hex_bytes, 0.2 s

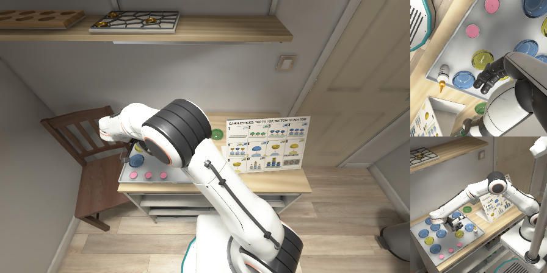R -135 651 454, 94 31 13, -34 90 28, 69, tips 22 21 177, 33 113 178, 9 111 178, -14 57 93, -30 55 85. Base. Head 0 50. Camera 828, 0 77 64, 100 0 0

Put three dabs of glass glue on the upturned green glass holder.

8937F97CB7F571B6988628008287FF7FB7D87FA8007EB7FA800800800800800800800800800800800
